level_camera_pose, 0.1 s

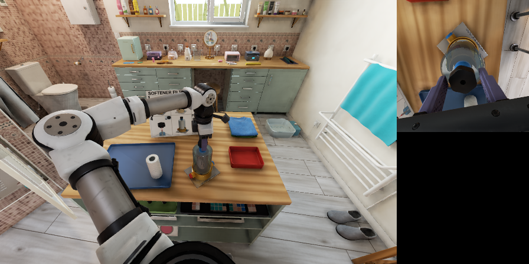R 19 444 456, 0 100 0, 15 0 -99, 54. Base. Head -6 40. Camera 659, 0 64 77, 100 0 0
R505611364500600500515500401054 B500500500 E500500

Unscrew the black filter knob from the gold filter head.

R505611364500600500488500401054 E499500
